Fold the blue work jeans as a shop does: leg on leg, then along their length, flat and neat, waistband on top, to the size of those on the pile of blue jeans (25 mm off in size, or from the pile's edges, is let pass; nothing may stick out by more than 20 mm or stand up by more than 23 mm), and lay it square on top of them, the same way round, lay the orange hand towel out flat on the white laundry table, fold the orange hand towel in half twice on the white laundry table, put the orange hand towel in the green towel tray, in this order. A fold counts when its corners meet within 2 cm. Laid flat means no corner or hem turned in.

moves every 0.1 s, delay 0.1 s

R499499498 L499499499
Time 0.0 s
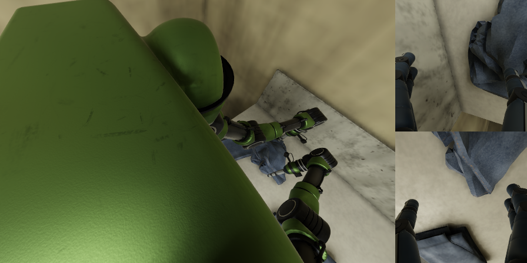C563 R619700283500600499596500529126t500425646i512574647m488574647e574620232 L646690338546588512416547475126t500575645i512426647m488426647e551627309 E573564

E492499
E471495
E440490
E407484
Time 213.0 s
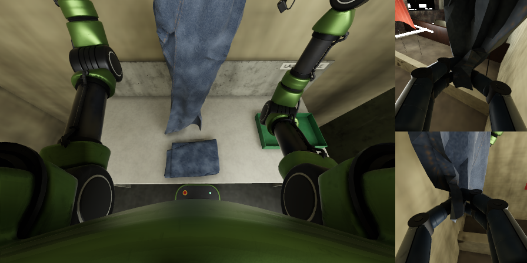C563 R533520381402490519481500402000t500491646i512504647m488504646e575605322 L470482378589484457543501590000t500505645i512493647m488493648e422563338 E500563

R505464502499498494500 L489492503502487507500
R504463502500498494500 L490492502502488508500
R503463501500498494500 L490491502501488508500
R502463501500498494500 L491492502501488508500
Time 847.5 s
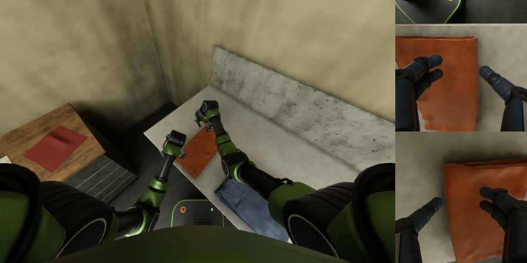C557 R508693384514598488578482440054t500464646i512535647m488535647e537637295 L468695334512598487436517575054t500536645i512465647m488465646e442653249 E500557

R496521496 L499521500
R498519498500500499500 L500519499499499500500
R500517498 L500516498
R501513499 L501513498
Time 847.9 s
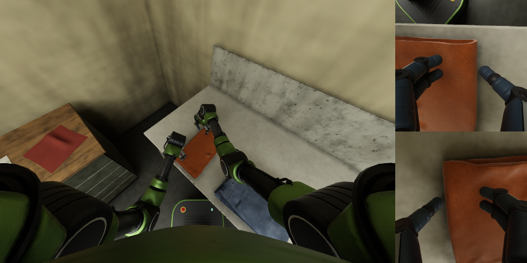C557 R507700383516598487578480440054t500464646i512535647m488535647e536636296 L468702334512598485434520573054t500536645i512465647m488465646e442653249 E500557

R501509499 L501509499
L501506499
L500502499
R500500499
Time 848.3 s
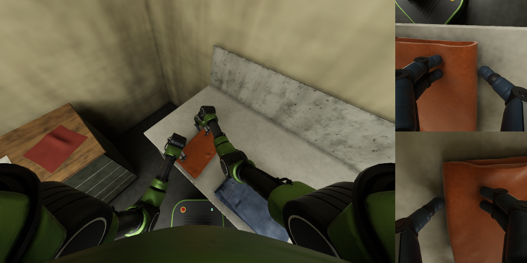C557 R507703383516598487577480440054t500464646i512535647m488535647e536636296 L468705334512598485434520573054t500536645i512465647m488465646e442653249 E500557

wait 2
R500500499 L500500499
R501501499 L501501499
R501502499 L501502499
R501502499 L501503499
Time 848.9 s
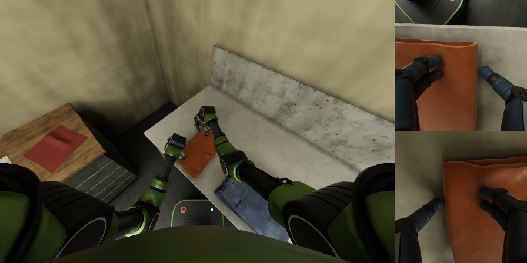C557 R507704383516598487578480440054t500464646i512535647m488535647e536636296 L468705334512598485434520573054t500536645i512465647m488465646e442653249 E500557

R501503499 L501503499
R501503499 L501503498
R501503498 L501503498
R501503498
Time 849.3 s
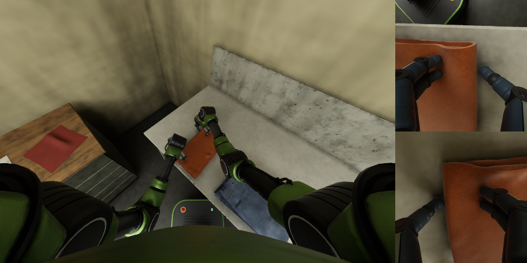C557 R507705383516598487578480440054t500464646i512535647m488535647e536636296 L468706334512598485434520573054t500536645i512465647m488465646e442653249 E500557

R501503498 L500503499m500499500
R501503498m500500499 L500502499m500499501
Lm500498501
R501503498i500501500
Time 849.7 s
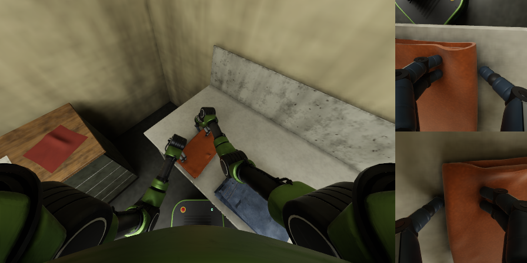C557 R507706383516598487578480440054t500464646i512535647m488535647e536636296 L468707334512598485434520573054t500536645i512464647m488465646e442653249 E500557

Rm500501500
Rt500499499
R501502498t500502499i500499500m500499500 L501502498t500499500i500501500m500501500
R503501497t500507499i500495500m500495500 L502501497t500494499i500505499m500505499
R504501496t500512498i500491499m500491499 L503501496t500488498i500509498m500509498
R504500496t500518496i500486497m500486498 L504500495t500482496i500514497m500514497
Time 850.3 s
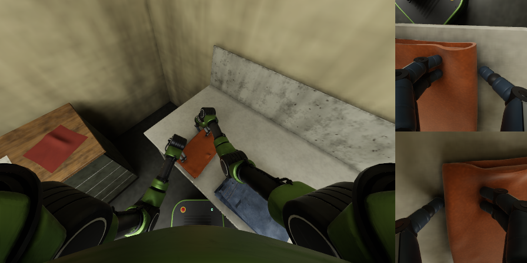C557 R508706383516598487578480440052t500466645i512534647m488535646e536636296 L468707334512598485434519573052t500535645i512465646m488466647e442653249 E500557

R504500496t500519495i500484496m500484497 L504499495t500482495i500516497m500516497
R504500496t500515496i500485497m500485497 L503500495t500485496i500514498m500514498
R504501496t500511497i500488498m500488498 L503500496t500489497i500512498m500512498
R504501496t500507499i500491499m500491499 L503501496t500492499i500509499m500510499
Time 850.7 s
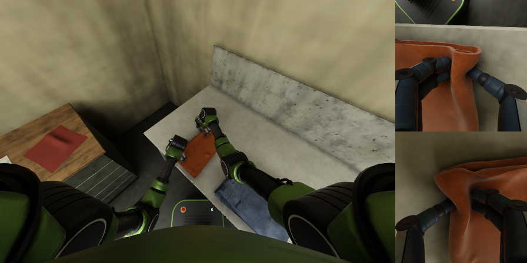C557 R509706382516598487577480440019t500485641i512520644m488521644e536637295 L470707333512598485434520573019t500516641i512479643m488480644e441653248 E500557

R504501496t500507499i500491499m500491499 L503500496t500492499i500509499m500510499
R504501496i500493499 L503501496
R504501496t500510497i500491498m500491498 L503501496t500490497i500509498m500510497
R504501496i500491498m500491498 L503501496i500509498m500510497
